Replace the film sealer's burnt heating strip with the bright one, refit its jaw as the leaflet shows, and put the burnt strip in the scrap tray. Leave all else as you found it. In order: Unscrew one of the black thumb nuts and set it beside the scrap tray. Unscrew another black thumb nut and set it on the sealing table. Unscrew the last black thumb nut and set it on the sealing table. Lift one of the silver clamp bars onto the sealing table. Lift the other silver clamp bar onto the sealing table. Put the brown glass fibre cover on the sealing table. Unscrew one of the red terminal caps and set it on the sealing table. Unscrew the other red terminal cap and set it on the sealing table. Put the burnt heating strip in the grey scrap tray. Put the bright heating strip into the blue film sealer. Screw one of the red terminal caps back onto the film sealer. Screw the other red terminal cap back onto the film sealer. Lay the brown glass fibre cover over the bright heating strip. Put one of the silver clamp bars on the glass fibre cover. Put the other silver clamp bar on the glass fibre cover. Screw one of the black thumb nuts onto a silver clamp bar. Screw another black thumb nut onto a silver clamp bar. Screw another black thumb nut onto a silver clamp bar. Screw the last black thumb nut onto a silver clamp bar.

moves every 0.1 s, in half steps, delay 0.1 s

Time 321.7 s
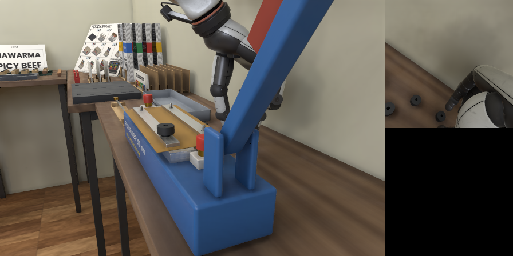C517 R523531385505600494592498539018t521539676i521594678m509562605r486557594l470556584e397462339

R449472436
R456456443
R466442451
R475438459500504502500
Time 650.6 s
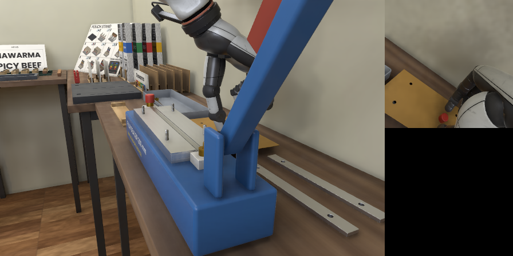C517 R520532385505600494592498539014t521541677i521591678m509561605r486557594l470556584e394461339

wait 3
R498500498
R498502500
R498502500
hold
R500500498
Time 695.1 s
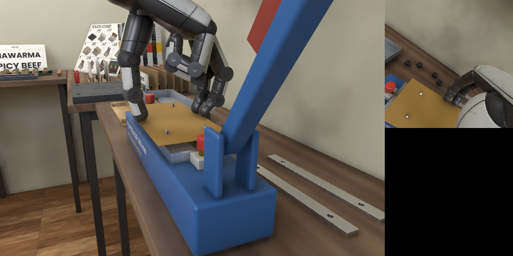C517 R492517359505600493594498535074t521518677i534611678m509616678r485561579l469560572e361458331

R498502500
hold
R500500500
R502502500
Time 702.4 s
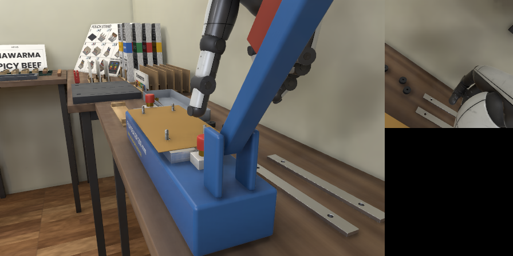C517 R521512347504600494592499538074t521488676i522604663m509562605r486558594l469556584e391460332

R534542490500498498500t500502501i499501501
R532544494500498498500t500509501i500499498m500500497r500500498l501500498
R531542496500498498500t500505500i501495499m500499500r500499500l501500500
R535552496t499511501i501494499m500500501
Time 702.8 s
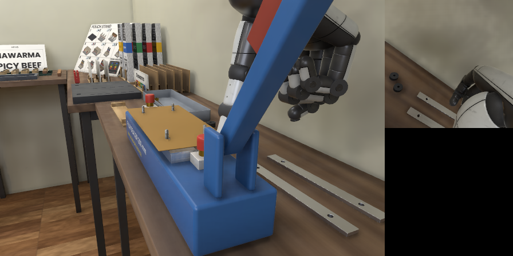C517 R528520345504600494592499540071t522488676i523598658m509562605r486558593l470556584e399462331

R545568496501496496500t497522503r500500501
R551576499i500499500
R558582505503492484500t491528505i500499500
R536588513t494520502
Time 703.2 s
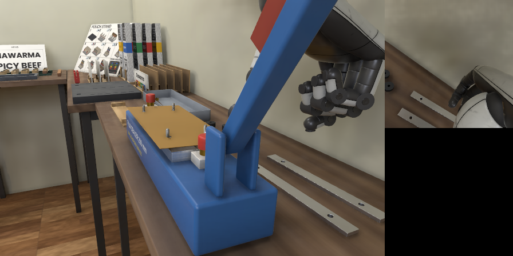C517 R537524343499600490592504539072t527484675i525593656m509562605r486557593l470555584e411467331

R527530507505496483500t499510500
R513520505t500513500
R506518503503498492500t500513500
R500516502t500513500
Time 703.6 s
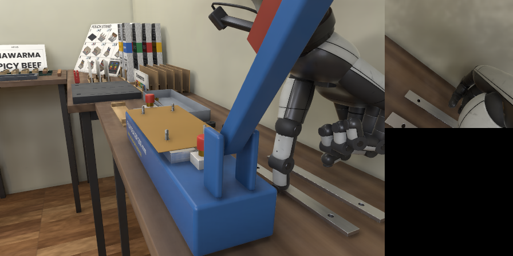C517 R543538345502600493590501543050t521506677i525592656m509562605r486557594l470556584e416470330

Rt501513500
Rt501515495
R502514502t502520487
Rt503522480
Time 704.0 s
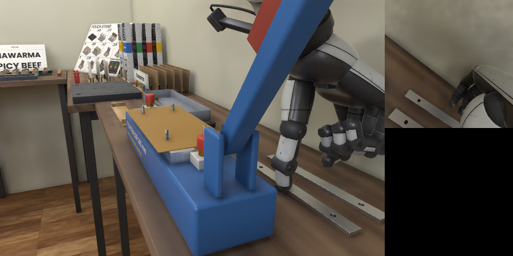C517 R543538345503600493590500543043t521513675i525592656m509562605r486557594l470556584e416470330

Rt501513490
Rt498500503i500496499m500500498r500500498l500500499
Rt498498506i500495498m500499495r500500496l500500496
Rt499500502r500500496l501500496
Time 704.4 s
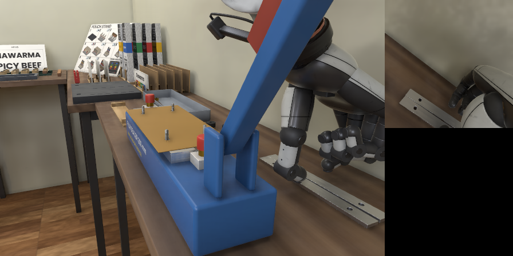C517 R544540345505600494590498544023t523533661i525592656m509562605r486557593l470556584e416469330

R496500501t500501498i500498499m500500495r500500496l501501496
Rt500501498m500500495r500500496l501501496
Rt500501498m500500496r500501496
R498496500m500500496r500501496l500501497
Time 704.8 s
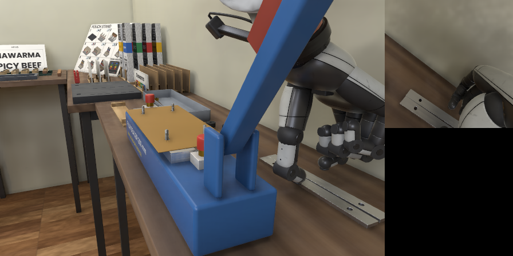C517 R544540345505600494590498543020t522533662i525588655m509561598r486557587l471556579e415469330

Rt501498496i499504502m500501509r500500508l500499507
Rt502504494
Rt500497498
Rt500500499i500499499r500500501l500500501
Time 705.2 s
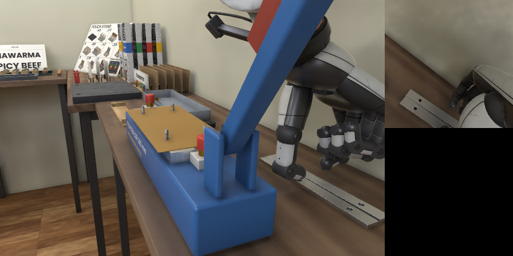C517 R544539345505600494590498543021t523534657i524591656m509562603r486557592l470556583e415469330

Rt500501500
Rt501505499i500500499
R498496500t501506498i500501500l500500501
R498494500t501505498
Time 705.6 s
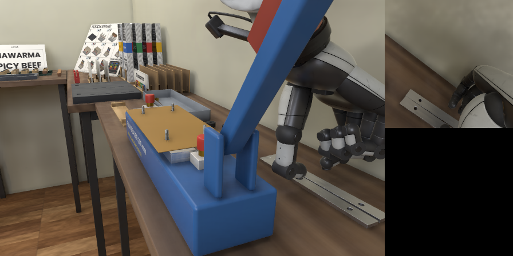C517 R544539345505600494590498543020t523536656i525591656m509562605r486557593l470555584e415469330

R494494497i500501501
R489494494
R485496491500502500500
R483498491
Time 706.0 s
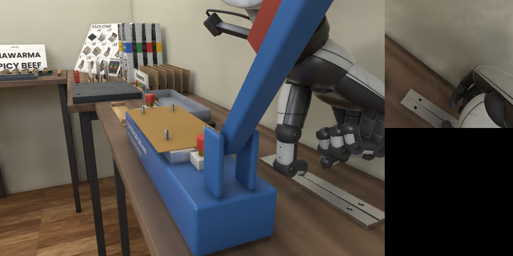C517 R543539345505600494590498543015t524541654i525592657m509562605r486557593l470555585e414469330

R481498490
R481498490498502500500
R485502493
R489506496
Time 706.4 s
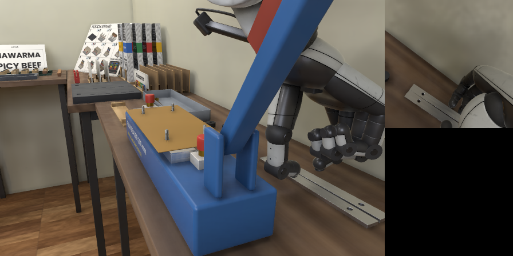C517 R539538343505600494591498542015t524541654i525593657m509562605r486557593l470555585e410467330

R494506497
R496504499
R498504500
hold
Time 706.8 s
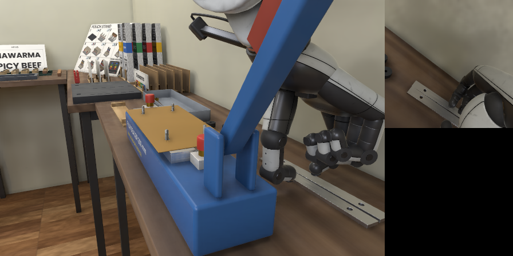C517 R538540342505600494591498542015t524541654i525593657m509562605r486557593l470555585e410466330

hold
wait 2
R498498502
R498500502
hold
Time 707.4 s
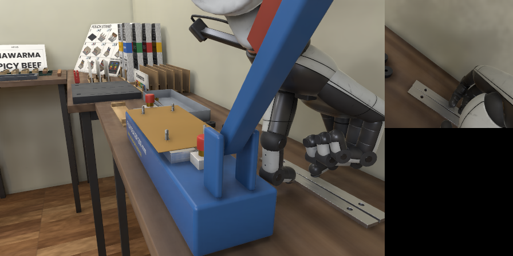C517 R538540342505600493591498542015t524541654i525593657m509562605r486557593l470555585e410466330

R498502500
R496502499
R496502499
R496500499
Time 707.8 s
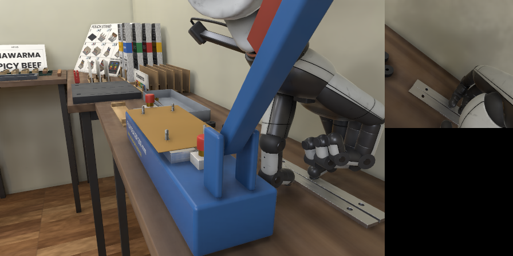C517 R538541342505600493591498542015t524541654i525593657m509562605r486557593l470555585e410466330

hold
R498500500
hold
R498502502
hold
R498498500
hold
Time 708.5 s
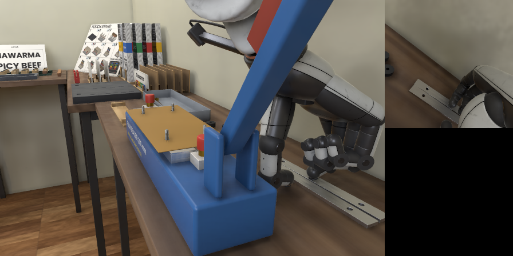C517 R538542342505600494591498542015t524541654i525592656m509562605r486557593l470555585e409466330

R498498500i499500500
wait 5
R496500499i499501500
hold
R496500499
R496502499
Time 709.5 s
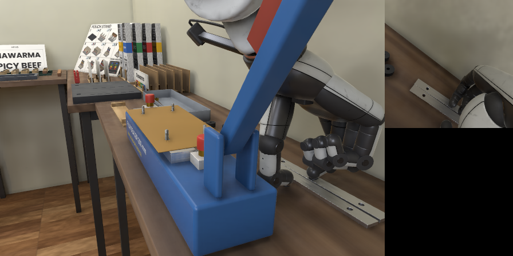C517 R537542342505600493591498542016t524541654i524593656m509562605r486557593l470555585e409466330

R494500499
hold
R496500499i500499500
R496500497i500499501
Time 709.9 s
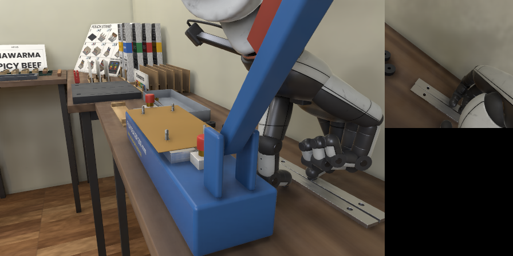C517 R537542342505600494591498542016t524541654i524593656m509562605r486557593l470555585e409466330

R494500497
R492500499
R492500499
R494500499
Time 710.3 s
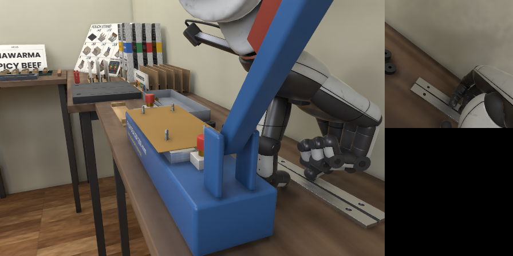C517 R536542342505600494591498542016t524541654i524593657m509562605r486557593l470555585e408466330

R494500497
R494500497
R494500499
R494498499
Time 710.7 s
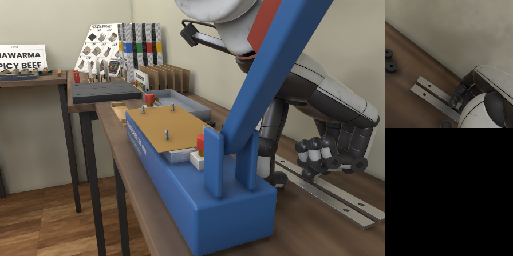C517 R535542341505600494591498542016t524541654i524593657m509562605r486557593l470555585e407465330

R496500499
hold
Ri500499499
hold
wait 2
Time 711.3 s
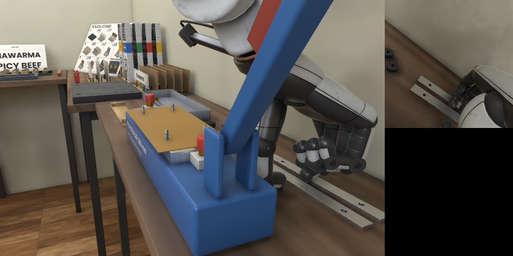C517 R535542341505600494591498542015t524541654i524592656m509562605r486557593l470555585e407465330

hold
R496500497
R494500497
R495500495
R497500495
R496500497
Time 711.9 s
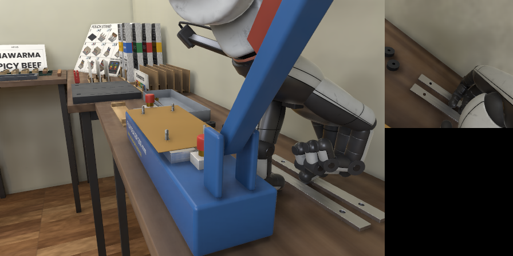C517 R534542340505600494591498542015t524541654i524592656m509562605r486557593l470555585e407465330

R494500499
R494502499
R494502497i500500501
hold
